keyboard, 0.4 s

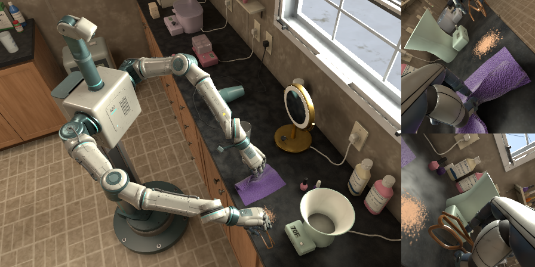R 110 1055 458, 43 86 -28, 89 -35 29, 17, tips 14 19 122, 15 70 122, 7 32 70, -8 29 64, -17 31 56. L 109 1088 723, 18 98 7, -55 4 83, 0, tips 24 -49 117, 21 -64 123, 6 -36 87, -8 -31 78, -19 -32 71. Camera 1135, -8 75 66, 99 11 0

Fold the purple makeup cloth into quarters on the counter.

R> x15 L> a18 r4 w32 i1 l1
